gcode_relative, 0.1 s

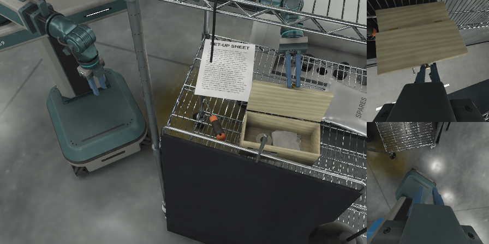R 431 48 883, -1 0 -100, 50 -87 -1, 24. L 791 568 1022, 81 -42 -41, 52 84 16, 13. Camera 1213 4 1812, -48 22 -85, 44 90 -1

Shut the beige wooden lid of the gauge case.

T2 G91 G1 X10.5 Y-9.5 Z0.9 A0.0 B0.0 C0.0 S9.7
